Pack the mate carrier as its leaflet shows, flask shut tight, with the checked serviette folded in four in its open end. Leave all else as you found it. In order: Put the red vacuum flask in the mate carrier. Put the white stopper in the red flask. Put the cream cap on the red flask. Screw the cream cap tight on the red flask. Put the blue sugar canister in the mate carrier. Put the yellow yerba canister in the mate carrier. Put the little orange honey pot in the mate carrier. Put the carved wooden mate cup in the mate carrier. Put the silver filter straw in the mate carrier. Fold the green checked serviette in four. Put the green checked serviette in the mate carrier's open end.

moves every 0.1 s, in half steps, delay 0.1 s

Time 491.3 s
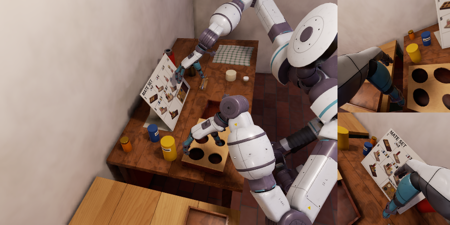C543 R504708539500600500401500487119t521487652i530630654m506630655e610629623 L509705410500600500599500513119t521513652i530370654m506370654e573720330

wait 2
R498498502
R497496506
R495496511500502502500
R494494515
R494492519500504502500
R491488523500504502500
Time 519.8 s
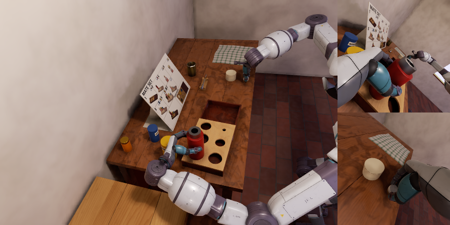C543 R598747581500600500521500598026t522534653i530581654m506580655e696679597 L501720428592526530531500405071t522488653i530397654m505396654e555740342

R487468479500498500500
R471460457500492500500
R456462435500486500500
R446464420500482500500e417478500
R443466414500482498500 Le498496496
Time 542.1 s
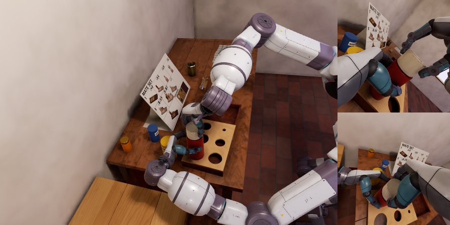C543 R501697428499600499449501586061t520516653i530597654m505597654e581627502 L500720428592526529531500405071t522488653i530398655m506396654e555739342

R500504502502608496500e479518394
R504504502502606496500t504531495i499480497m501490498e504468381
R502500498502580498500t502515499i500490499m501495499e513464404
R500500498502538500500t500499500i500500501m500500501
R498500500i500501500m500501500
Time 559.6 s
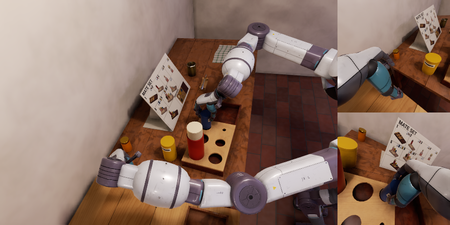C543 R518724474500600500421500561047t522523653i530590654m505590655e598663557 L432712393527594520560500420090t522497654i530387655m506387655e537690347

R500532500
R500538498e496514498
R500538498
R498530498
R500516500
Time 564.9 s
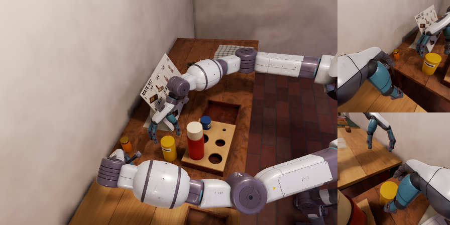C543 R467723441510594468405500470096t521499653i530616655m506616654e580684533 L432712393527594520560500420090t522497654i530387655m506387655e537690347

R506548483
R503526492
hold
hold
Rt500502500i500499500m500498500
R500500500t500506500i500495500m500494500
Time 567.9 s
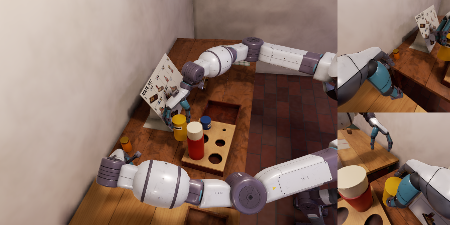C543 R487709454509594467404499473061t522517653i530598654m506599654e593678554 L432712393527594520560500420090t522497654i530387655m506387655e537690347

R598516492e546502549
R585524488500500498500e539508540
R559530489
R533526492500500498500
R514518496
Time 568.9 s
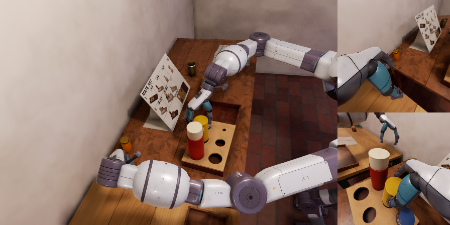C543 R511715453509594467403500474061t521517653i530598654m505599655e605680566 L432712393527594520560500420090t522497654i530387655m506387655e537690347

R502516500502500502500
R502520498502500502500
R502524500
R500530500
R500538502e502514502
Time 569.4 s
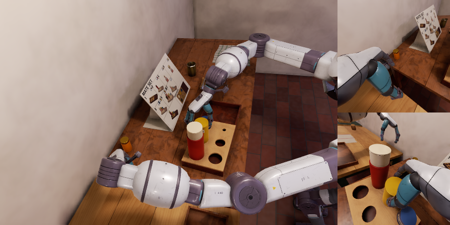C543 R511720453508595469403500474061t521517653i530598654m505599655e605683566 L432712393527594520560500420090t522497654i530387655m506387655e537690347

R500538502e502514502
R500532502e502514502
R500518500
hold
hold
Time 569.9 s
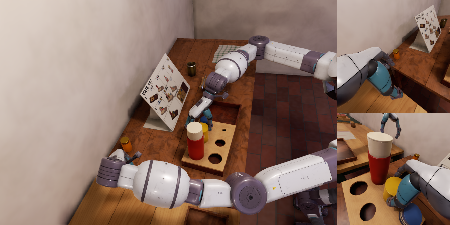C543 R511728453508595468403500474061t521517653i530598654m505599655e605686566 L432712393527594520560500420090t522497654i530387655m506387655e537690347

R502500500t502524496i500485498m501491498
R500500500t501508500i500495500m500497500
Rt500499500i500501500m500501500
R500498500
Ri500501500m500501500
Rt500500499i500501500m500501500
Rt500498500i500503500m500503500
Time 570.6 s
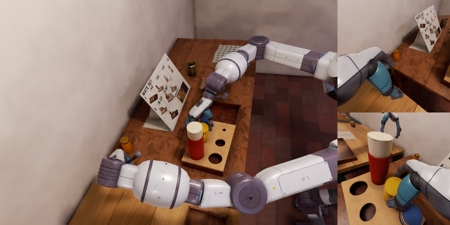C543 R511728453508595469403500474066t522514653i530600655m505601655e605686566 L432712393527594520560500420090t522497654i530387655m506387655e537690347

Rt500494500i500507500m500507500
Rt500490500i500509500m500509500
Ri500508500m500508500
Rt500496500
hold
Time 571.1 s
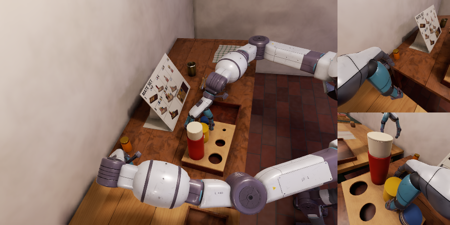C543 R511728453508595469403500474084t521505653i530610655m505610655e605686566 L432712393527594520560500420090t522497654i530387655m506387655e537690347

hold
hold
R500480500 L494504515500494500500i500501500m500503500
R499460506t500499500i500501500m501501500 L486508534502486498500t500496500i500505500m500505500
R500446532502500502500t500497500i500503500m501503500 L475514557502478498500t500492500i500508500m500505500
R500448564504500502500e529470525 L466518572504472500500i500502500m500505500
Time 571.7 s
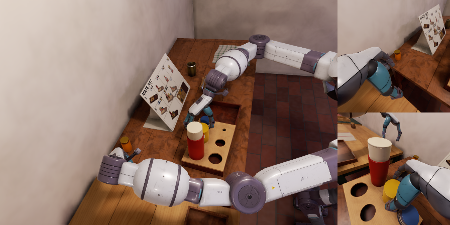C543 R511723454508595469403500474088t521504653i530612655m506612655e605684567 L430713398527594523566499425084t522495654i530390655m506390655e537691348

R499466591504500502500e545478537 L464522585504470500500t500498500i500502500
R498488605504498502500e551492540 L460522589504468500500t500499500i500502500
R499504609506498501500e553502540 L459524594504466500500i500501500
R499504609506500501500e553502536 L459522596504464500500t500489499i500507499m500504499
R499504607506500501500e550502532 L461522593504464500500t500500499i500500499m500501500
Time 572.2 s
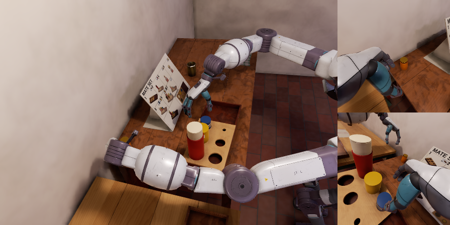C543 R511718480507596474404499473092t521502653i530614655m506614655e617680576 L420718421521592533584500446075t522490654i530394655m506394655e535694359

R499502607506500501500e546502529 L462520591504464500500t500498500i500502500m500501500
R499504611506498501500e545504527 L464522587502466500500t500505500i500498500m500498500
R499504613506498501500e545502525 L465522581502470500500i500499500m500499500
R501504611506500501500e545502523 L471514564502478502500t500502500
R503506608506500501500e539504520 L479510543502484502500
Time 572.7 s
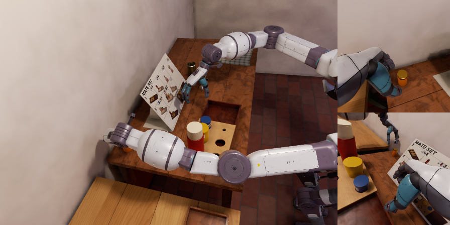C543 R510718509505598479404499472092t521502653i530614655m506614655e630681584 L410724444513591540596499473073t522489653i530395654m506395654e534694375

R500504605508500501500e534504516 L486502522500490502500
R498506605508500501500e532502514
R499506609506500501500e530504513
R499508613506498501500e525502511
R499510613506498501500e523502509
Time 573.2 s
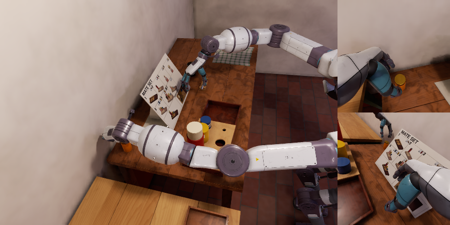C543 R510720538504599484404499472092t521502653i530614655m506614655e640682588 L407724448510591541598499478074t522489653i530395654m506395654e533692381

R499510611508500501500e521504508
R499508611508500501500e517502506
R499504611506500501500e513500505
R499502611506500501500
R497502609508500503500
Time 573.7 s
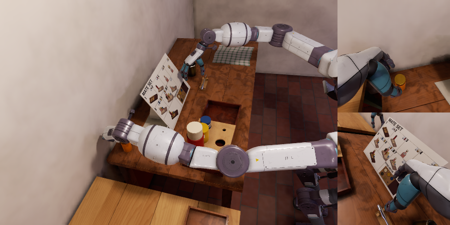C543 R510722568503599489404500471092t521502653i530614655m506614655e644683590 L407725448510591541598500478074t522489653i530395654m506395654e533693381

R495504609508500503500
R497506609508500501500e487498495
R495506609508500501500e479496492
R493502608508500501500e475494489
R494504601506498501500e470496485
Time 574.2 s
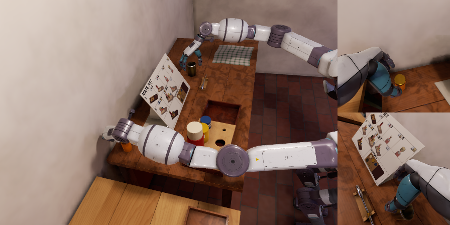C543 R509723601501600496404500471092t521502653i530614655m506614655e640683589 L407724448509591541598500478074t522489653i530395654m506395654e533692381

R495502593506498501500e468496484
R499504573506500501500e475494489
R500504550506500501500
R499500526
hold
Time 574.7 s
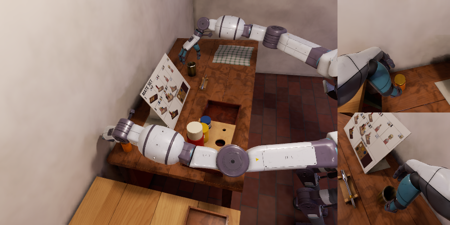C543 R508724618500600499405500470092t521502653i530614655m506614655e634683586 L407724448510591541598500478074t522489653i530395654m506395654e533692381

hold
hold
L501516508
L504532516
L505550522
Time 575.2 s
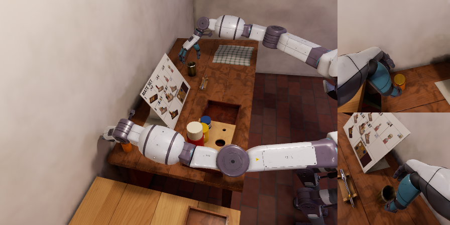C543 R508723618500600500405500470092t521502653i530614655m506614655e634682586 L408727449510591541598499478074t522489653i530395654m506395654e533693381

L505554524
L507550523
L504536518
L501518510
hold
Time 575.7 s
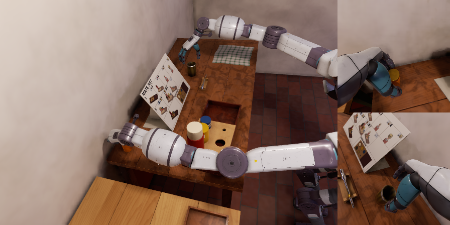C543 R508724618500600500405500470092t521502653i530614655m506614655e634682586 L409738455510591541598499478074t522489653i530395654m506395654e534699384

hold
Lt500498500i500502500m500502500
Lt500495500i500506500m500505500
Lt500492500i500509500m500508500
Lt500490500i500510500m500510500
Lt500489500i500511500m500511500
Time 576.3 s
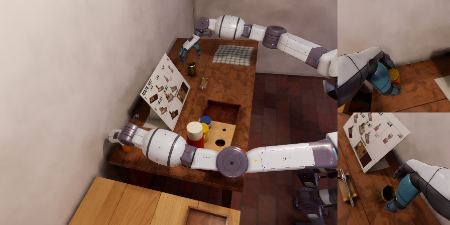C543 R508724618500600500405500470092t521502653i530614655m506614655e634682586 L409738455510591541598500478061t522483653i530402654m506401654e535700384

Lt500490500i500511500m500511500
Lt500491500i500511500m500499500
Lt500491500i500505500m500497500
Lt500492498i500505499m500504499
Lt501482495i500513496m500511498
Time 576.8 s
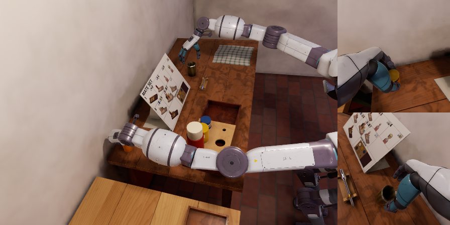C543 R508724618500600500405500470092t521502653i530614655m506614655e634682586 L409738455510591541598500478042t522472654i530412655m506407655e534700384

Lt502481495i499516496
Lt502482495i499513496m500507498
Lt502476494i499517496m500510498
Lt503473493i500519495
Lt503470492i500521494m501511497
L502496500
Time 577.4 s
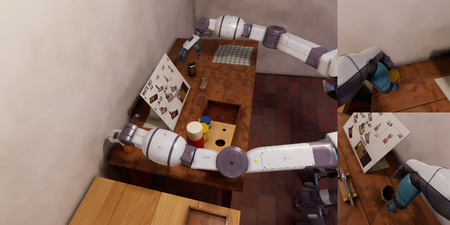C543 R508724618500600500405500470092t521502653i530614655m506614655e634682586 L409738455509591541598500478039t521472653i530414654m505412654e535700384

L502478500
L500454500e497476492
L500420502e493456495
L502398500
L512386499
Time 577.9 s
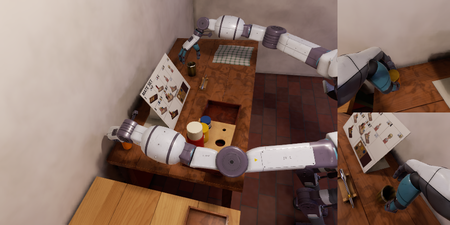C543 R508724618500600500405500470092t521502653i530614655m506614655e634683586 L409730455510591541598500478039t521472653i531414654m506412654e534695383

L524390499
L540398501500496500500
L559406505500490500500
L579420505500486500500e504506417
L591430507502484498500
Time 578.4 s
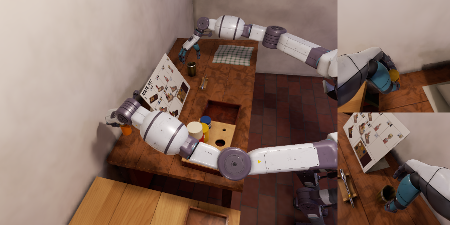C543 R508724618500600500405500470092t521502653i530614655m506614655e634683586 L417702456507591541598500482038t521472653i531414654m506412654e533689373

L600440508502482498500
L604448512500484498500
L606452512500484498500
L606454510500484498500e507494461
L609458503500484496500e506490465
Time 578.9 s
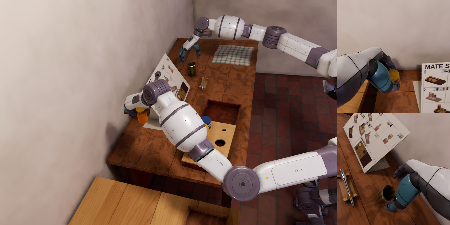C543 R508724618500600500405500470092t521502653i530614655m506614655e634683586 L443686458500590543600501499038t521472653i531414654m506412654e535692355

L613460501500484496500e506490469
L612470497500482496500e505492475
L614474495500482498500t505470492e505492477
L614480491498482496500e504492483
L611482489498482496500e503490488
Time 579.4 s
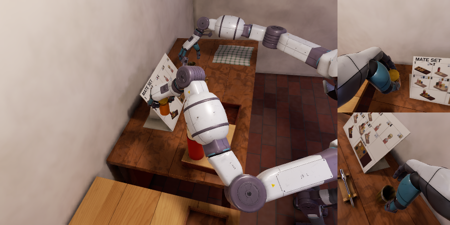C543 R508724618500600500405500470092t521502653i530614655m506614655e634683586 L472677458492590543599501516038t521472653i531414654m506412654e537690346

L611486483498482496500e502486486
L612492479498482498500e506460469
L612494475498482498500e512428452
L609498471498482496500e516412452
L609504469500482496500e521410453
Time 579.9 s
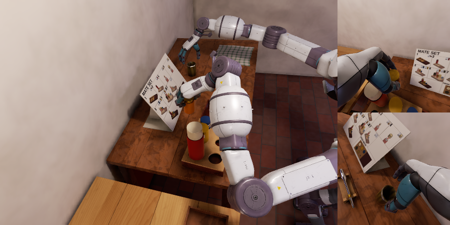C543 R508724618500600500405500470092t521502653i530614655m506614655e634683586 L501674453485590541594501533038t522472653i531414654m506412654e539682339

L607514469500482496500e524410461
Re500500500 L596528475498482496500e523414471
R500500500 L580540478498482496500e520424482
L561552485e520440482
L541558489e522450479
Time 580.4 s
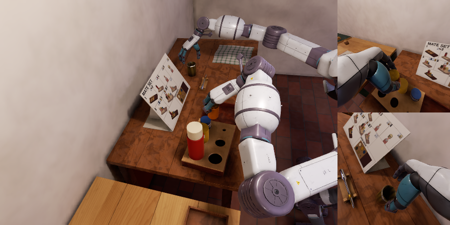C543 R508724618500600500405500470092t521502653i530614655m506614655e634683586 L529682445478590538587501550038t522472653i531414654m506412654e546657328

L525564491e516470484
L515568494e505500491
L506566497
L500568500
L498570498
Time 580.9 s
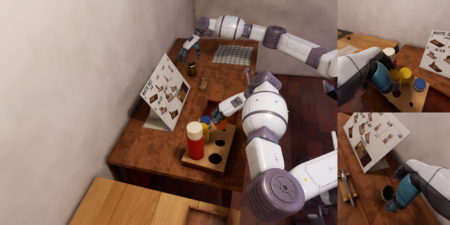C543 R508724618500600500405500470092t521502653i530614655m506614655e634683586 L534697444479590537587500550038t522472653i531414654m506412654e547656325

L500570498e494534499
L500570498e496532498
L500566498e496532500
L502560498e496530502
L502548500
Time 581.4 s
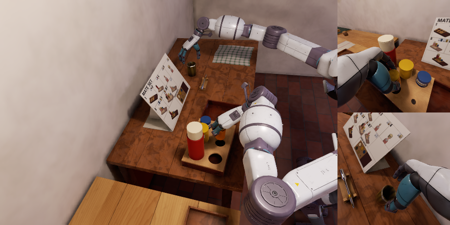C543 R508724618500600500405500470092t521502653i530614655m506614655e634683586 L534718443479591537587500550038t522472653i531414654m506412654e545667325

L502526500
hold
hold
hold
L498506502498500498500
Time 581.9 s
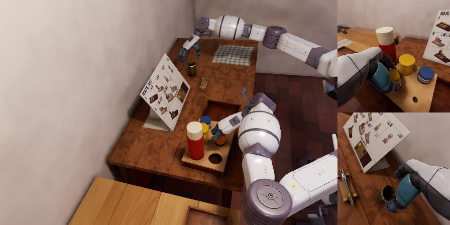C543 R508724618500600500405500470092t521502653i530614655m506614655e634683586 L534723443479591537587500550038t522472653i531414654m506412654e545669325

L496514502496500496500
L496520502
L498524502
L500530502e497512510
L502536502e497514506
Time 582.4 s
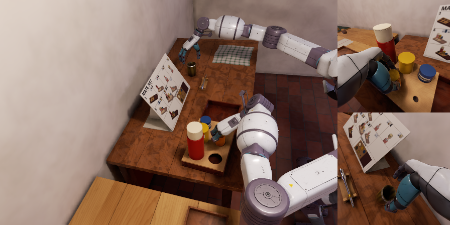C543 R508724618500600500405500470092t521502653i530614655m506614655e634683586 L533727444481592535587499550038t522472653i531414654m506412654e544672327

L500538502e497518508
L500536500e498518504
L500522500
hold
hold
